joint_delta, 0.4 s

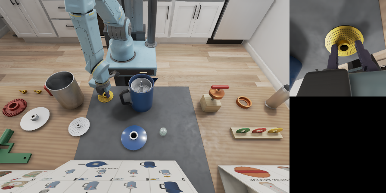R joints 10 35 -1 142 16 3 -6, 371 -59 19, 0 0 -100, -39 -92 0, 36. Torso joints 530. Camera 844 136 615, -61 1 -79, 0 100 1

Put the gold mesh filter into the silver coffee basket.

R501500501500500500500464
